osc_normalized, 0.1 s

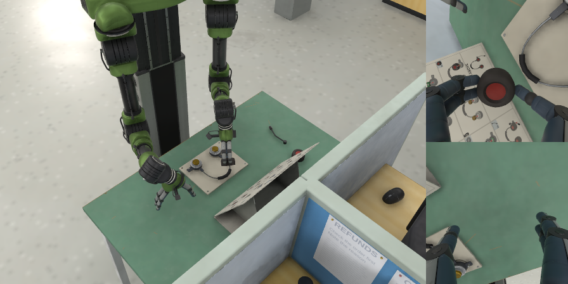R 475 -239 942, 0 0 -100, -20 -98 0, 126, tips 0 -75 145, 12 74 147, -12 74 146. L 439 34 961, 63 -32 -70, -56 43 -71, 52, tips 0 35 134, 12 -34 135, -12 -35 135. Base. Camera 1346 -614 2307, -57 36 -74, 53 85 0

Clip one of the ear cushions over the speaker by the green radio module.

[0.000, 0.000, 0.000, 0.000, 0.000, 0.000, -1.00, 0.000, 0.000, 0.000, 0.000, 0.000, 0.000, 0.000, 0.000, 0.000, -0.038, -0.071, -0.025, -0.145, 0.124, 0.167, 0.40, 0.000, 0.000, 0.000, 0.000, 0.000, 0.000, 0.000, 0.000, 0.000, 0.000, 0.000, 0.000]
